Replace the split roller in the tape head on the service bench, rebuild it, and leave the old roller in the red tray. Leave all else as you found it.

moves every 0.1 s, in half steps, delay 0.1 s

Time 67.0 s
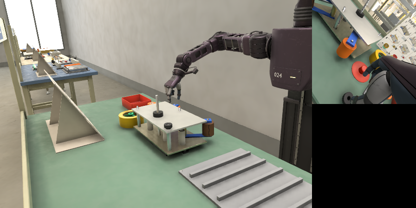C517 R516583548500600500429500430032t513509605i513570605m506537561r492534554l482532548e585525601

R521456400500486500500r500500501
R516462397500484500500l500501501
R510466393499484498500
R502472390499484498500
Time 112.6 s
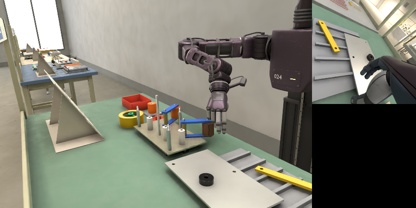C517 R545580450503600498472499404044t513511605i520568606m505568605r492534556l482533550e533524538

R442476589503476501500
R443478586503476503500
R449488578501476504500
R459502565501478502500
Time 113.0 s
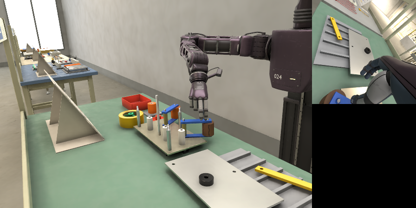C517 R535576467501600499487499401044t513511605i520568606m505568605r492534556l482533550e537522554

R476522537503484501500
R492538512503490501500
R502542499
R501536497
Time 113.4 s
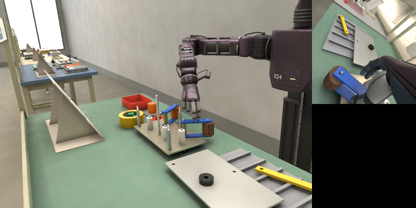C517 R530582474501600499497499400044t513511605i520568606m505568605r492534556l482533550e540526561

R502520499
hold
R504500499
hold
hold
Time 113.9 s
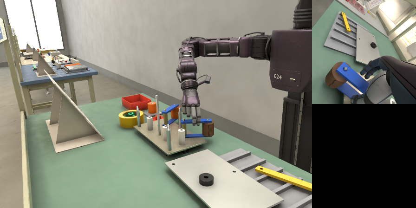C517 R530585474501600500497500400044t513511605i520568606m505568605r492534556l482533550e540527561

hold
hold
R503498497
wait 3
Rt500505500i500495500m500495500
hold
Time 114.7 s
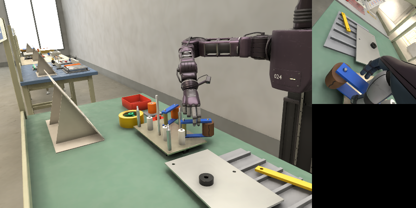C517 R530585473501600500497500400042t513512605i520567606m505567605r492534556l482533550e540527561

Rt500505500i500495500m500495500
Rt500505500i500494500m500495500
Rt500505500i500494500m500495500
Rt500505500i500494500m500495500
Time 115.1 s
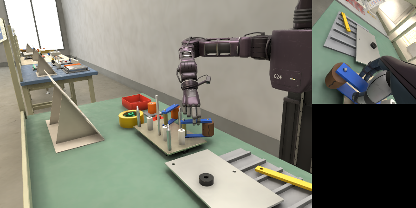C517 R530585473501600500497500400029t513518605i520559606m505560605r492534556l482533550e540527561

Rt500505500i500494500m500495500
Rt500506500i500494500m500495500
Rt500506500i500499500m500495500
Rt500505499i499496499m500498499
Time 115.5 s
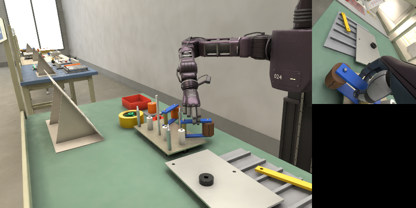C517 R530585473501600500497500400021t513522605i520556606m505555606r492534556l482533550e540527561

Rt501513495i499492497m500494497r500500498l500500499
Rt502521492i498487496m500490495l500500498
R502494499t502522492i498487496r500500497
R502482499t502522492i498487496m499489496l501500498
R502472499r500500498l501500498
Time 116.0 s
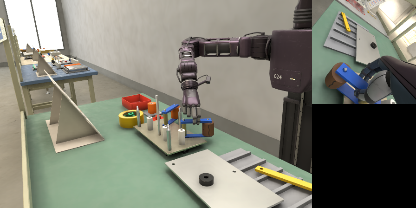C517 R530584473501600500497500400019t513524604i520555606m506555605r492534553l482533548e540526561

R504468499r500500498
R507466495500506500500r500500498l500500498
R512464487500514500500e500476494
R526478468501524502500r500500498l500500498
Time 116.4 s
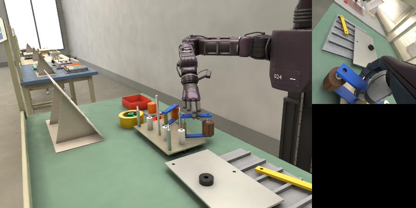C517 R531578473501600499494500400018t513524604i520555606m505555605r492534551l483533546e540523561

R545502444501530502500
R559520426500534500500r500500498l500501499
R565528419500536500500
R565530419498536501500
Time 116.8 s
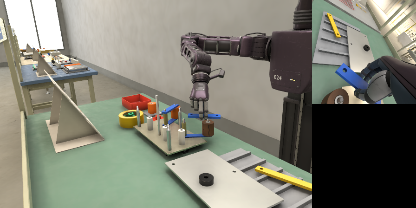C517 R540579461500600500473500404018t513524604i520555606m505555605r492534549l482534544e535523546

R567530418498536501500r500501499l500501499
R567530418497536499500
R567530418499536498500e506518365
R566532421500536500500e520494357
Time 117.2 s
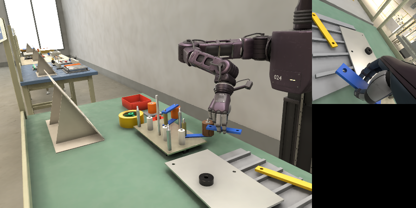C517 R552585446500600500452500412018t513524604i520555606m505555605r492534548l482535543e532529527

R561536425499536503500r499501499e533474359
R547542445498530501500e538480387
R526548473500522500500e528496429
R508548493500512500500e515512466
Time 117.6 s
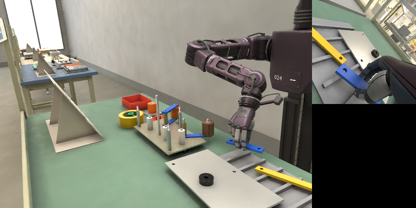C517 R564594431500600500431500428018t513524604i520555606m505555605r491535547l482535543e539526496

R500538500e505516485
R501520502e502510495
R501508502
hold
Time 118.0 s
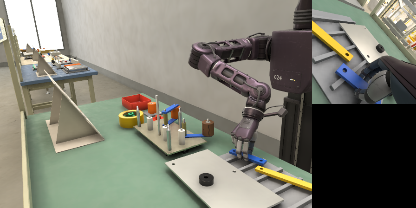C517 R564601430500600500428500430018t513524604i520555606m505555605r491535547l482535543e540529494

hold
hold
R502500499500502500500
Rt501511497i499493498m500494498
R502498499t501500500i500500501m500499500
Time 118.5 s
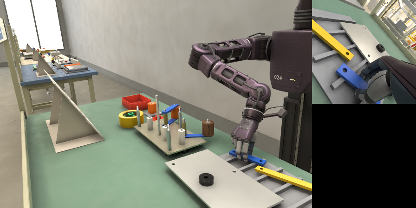C517 R564601430500600499428500431018t513523604i520555606m505555605r491535547l482535543e540529494

Rt500498500i500502500m500502500
R502496499t500497500i500504500m500504500
R502486499500498500500t500491500i500511499m500511500r500500501l500500501
R503472501t500478500i500522499m500521500r500498503l501498502
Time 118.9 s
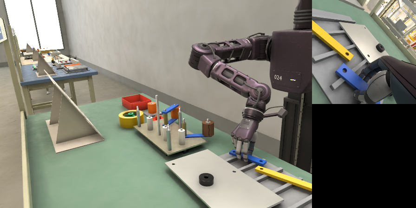C517 R564600430500600499428500431025t513520605i520558606m505558605r491535547l482535543e540528494

R495458515500492500500t500481500m500519500r500499505l500498504
R482450537501482502500l500499503
R468450562501476502500r500500502l500500502e471448591
R458460580500474500500i500501500r500500502l500500501e473452613
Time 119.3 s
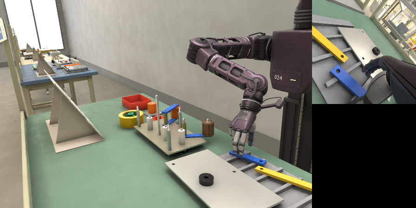C517 R561591435500600500434500425065t513501605i520578605m505578606r491534552l482533547e536520505

R453468589500474500500l500500501e480458630
R450470592502474499500r500500502l500500501
R452470592502474499500r500500502l501500501
R454468591503474501500l501500501
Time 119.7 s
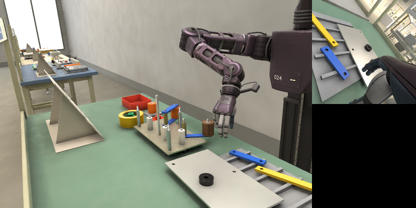C517 R551584454500600500450500414066t513500605i520579605m505579606r491534554l482533548e534512534

R458476585503474501500l500500501
R462490575500474500500r500500501l500500502e530500611
R471510552500478500500e520526580
R486530525502486499500e505538535
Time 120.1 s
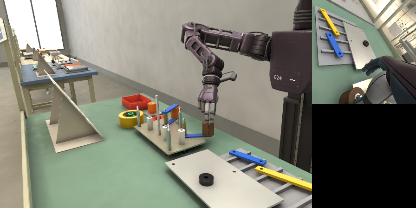C517 R542581471500600499466499406066t513500605i520579605m505579606r492534555l482533550e540512557

R497540503
R501540497503498501500
R503528497
R502514499
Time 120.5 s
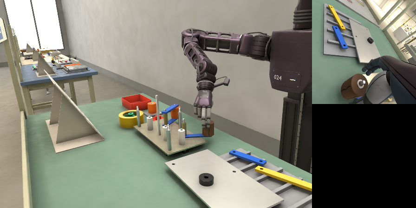C517 R541589473500600500471500404066t513500605i520579605m505579606r492534556l482533550e539518556

hold
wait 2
Rt500505500i500494500m500495500
hold
Rt500505500i500494500m500495500
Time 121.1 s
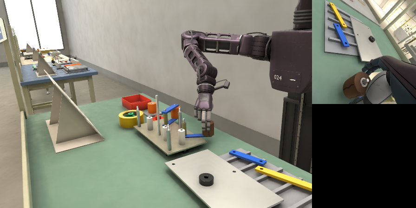C517 R541590473500600500471500404064t513500605i520577605m505578606r492534556l482533550e538519556

Rt500505500i500494500m500495500
Rt500505500i500494500m500495500
Rt500504500i500495500m500495500
Rt500504500i500495500m500495500
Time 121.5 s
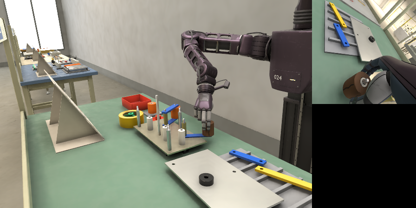C517 R541590473500600500471500404049t513508605i520568605m505570606r492534556l482533550e538519556

Rt500504500i500495500m500495500
Rt500504500i500495500m500494500
Rt500504500i500501500m500494500
Rt500504500i500501500m500494500
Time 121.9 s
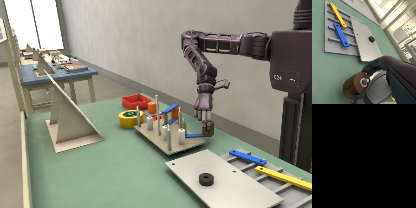C517 R541590473500600500471500404040t513512605i520565605m505564606r492534556l482533550e538519556

Ri499497500m500498499
Rt500512498i499492499m500494497r500500498l500500498
Rt500513498l501500498
R502490499t501514498i500493499m500492498r500500497
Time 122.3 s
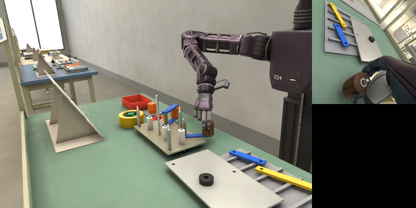C517 R541590473500600500471500404037t513513605i520564605m505563605r492534555l482533549e538519556

R502472499t501515497i499492499m500492498l501500498
R504456499r500500498
R504446500t501517497i499491499m500491498r500500498l500500498
R504442500r500500498l500500498
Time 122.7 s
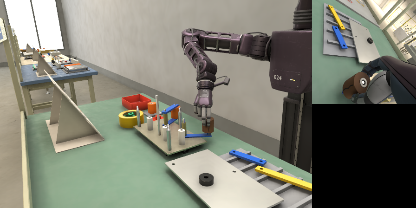C517 R541583473499600500471500404037t513514604i520564605m505563605r492534552l483533547e540514558

R504440499i499490498m500491497r500500498e514460509
R500440504500504500500t501519496i499489498m500489497r500500498l500500498e518460512
R492440514500512500500t501521495i499488497m500489496r500500498
R477450535500522500500i499489498r500501498l500501498
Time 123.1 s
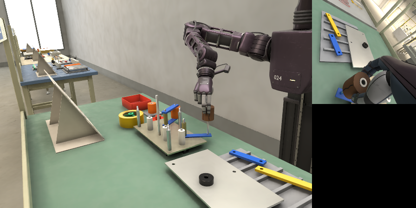C517 R541571474499600500469500405036t513514604i520564605m505562605r492533550l482533545e543507561

R459470565500530500500e533528575
R446488587500534500500m499490497r500501499e542546587
R440496594500534500500
R438496595502534499500
